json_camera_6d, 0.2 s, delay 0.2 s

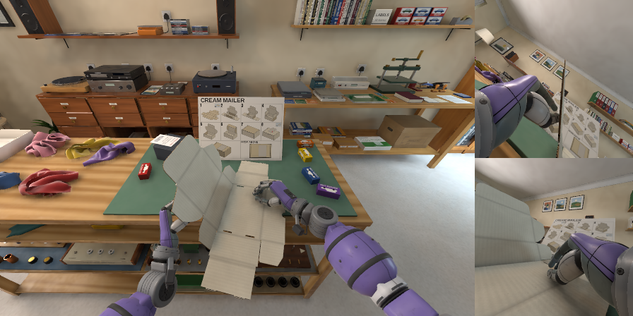R 73 138 645, -69 29 66, -22 -96 19, 3, tips 17 41 123, 21 58 125, 4 58 125, -13 59 122. L -132 125 536, 65 -54 54, 68 72 -11, 0, tips 14 -37 124, 16 -58 125, 6 -44 74, -10 -40 66. Base. Head 0 38. Camera 1370, 0 -79 -62
{"right": {"position": [0.073, 0.138, 0.645], "rotation": [-0.685, 0.016, -0.728, -0.222, -0.957, 0.189], "gripper": 0.003, "thumb": [0.017, 0.041, 0.123], "index": [0.021, 0.058, 0.125], "middle": [0.004, 0.058, 0.125], "ring": [-0.013, 0.059, 0.122]}, "left": {"position": [-0.132, 0.125, 0.536], "rotation": [0.333, -0.438, -0.835, 0.685, 0.721, -0.105], "gripper": 0.000, "thumb": [0.014, -0.037, 0.124], "index": [0.016, -0.058, 0.125], "middle": [0.006, -0.044, 0.074], "ring": [-0.010, -0.040, 0.066]}, "base": [0.000, 0.000, 0.000], "head": [0.001, 0.664]}

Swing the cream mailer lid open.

{"right": {"position": [0.073, 0.147, 0.651], "rotation": [-0.687, 0.006, -0.726, -0.227, -0.952, 0.206], "gripper": 0.032, "thumb": [0.011, 0.011, 0.127], "index": [0.021, 0.059, 0.125], "middle": [0.004, 0.058, 0.125], "ring": [-0.013, 0.057, 0.122]}, "left": {"position": [-0.066, 0.114, 0.525], "rotation": [0.399, -0.255, -0.881, 0.524, 0.852, -0.010], "gripper": 0.002, "thumb": [0.018, -0.033, 0.125], "index": [0.015, -0.058, 0.125], "middle": [0.006, -0.044, 0.075], "ring": [-0.010, -0.040, 0.066]}, "base": [0.000, 0.000, 0.000], "head": [-0.001, 0.664]}
